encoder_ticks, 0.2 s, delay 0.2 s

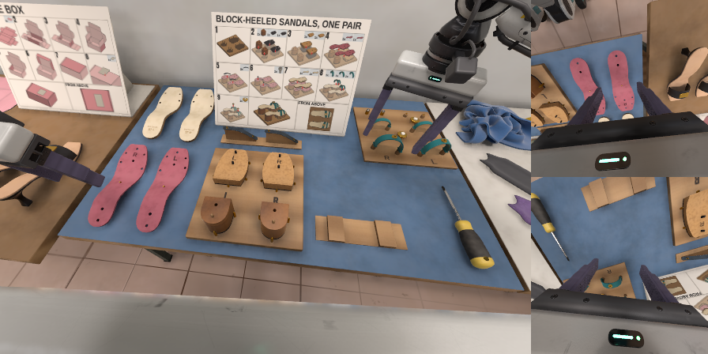R joints 90 48 -79 91 -90 101 -107, 501 -270 128, 0 0 -100, 50 87 0, 98. L joints 124 97 -113 129 86 -88 28, 363 401 121, 26 -1 -97, 9 100 1, 81. Torso joints 354. Head 3 55. Camera 142 4 462, 57 3 -82, 5 -100 0
3068,2592,1150,3086,1023,3196,833,98,3464,3148,763,3520,3032,1046,2366,81,354,2079,2672

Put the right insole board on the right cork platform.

3068,2592,1150,3086,1023,3195,832,98,3368,3126,693,3496,2942,1189,2346,74,354,2079,2672
